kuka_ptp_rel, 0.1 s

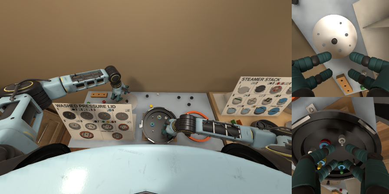R joints 20 60 -76 136 29 -68 -77, 247 -127 102, 11 22 -97, -89 45 0, 18, tips 19 -17 131, 19 17 131, -19 14 129, -19 -13 130. L joints 67 41 -92 93 71 -74 29, 468 171 132, 0 0 -100, -90 44 0, 28, tips 19 22 109, 19 -22 109, -19 -22 109, -19 22 109. Torso joints 907. Base. Head 0 60. Camera 119 0 730, 49 0 -87, 0 -100 0

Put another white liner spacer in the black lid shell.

R: PTP_REL {A1 0.71, A2 -0.40, A3 1.98, A4 -1.40, A5 1.23, A6 1.35, A7 1.95}
R: GRIP(27.6)
L: PTP_REL {A1 0.00, A2 -0.02, A3 0.00, A4 -0.05, A5 0.01, A6 0.00, A7 -0.03}
L: GRIP(28.8)
